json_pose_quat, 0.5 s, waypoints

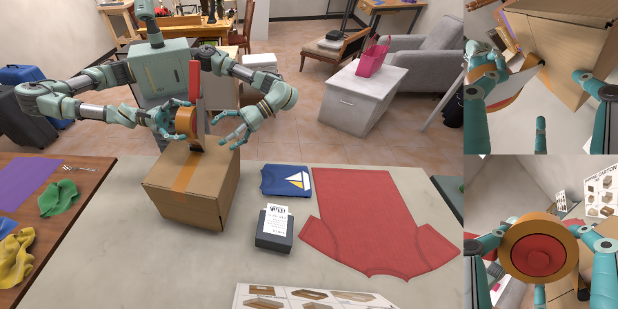R 536 66 1163, 50 86 0, 25 -15 -96, 100, tips 0 -61 146, 50 25 146, -50 26 146. L 568 169 1100, 3 -89 -45, -1 45 -89, 110, tips 0 63 147, 55 -32 146, -54 -31 147. Base. Camera 1108 90 1561, -69 13 -71, 25 96 -7
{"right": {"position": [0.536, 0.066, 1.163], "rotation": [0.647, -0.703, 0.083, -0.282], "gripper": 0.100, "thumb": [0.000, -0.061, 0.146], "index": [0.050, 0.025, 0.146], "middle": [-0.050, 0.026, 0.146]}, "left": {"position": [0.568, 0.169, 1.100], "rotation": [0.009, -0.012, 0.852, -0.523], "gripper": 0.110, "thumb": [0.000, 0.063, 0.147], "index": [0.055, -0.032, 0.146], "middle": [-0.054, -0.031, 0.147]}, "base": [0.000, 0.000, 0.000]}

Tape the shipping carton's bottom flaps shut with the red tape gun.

{"right": {"position": [0.511, 0.081, 1.163], "rotation": [0.638, -0.706, 0.062, -0.302], "gripper": 0.085, "thumb": [0.000, -0.026, 0.143], "index": [0.018, 0.000, 0.137], "middle": [-0.020, 0.003, 0.139]}, "left": {"position": [0.568, 0.169, 1.093], "rotation": [0.005, -0.014, 0.853, -0.521], "gripper": 0.119, "thumb": [0.000, 0.076, 0.144], "middle": [-0.055, -0.031, 0.147]}, "base": [0.000, 0.000, 0.001]}
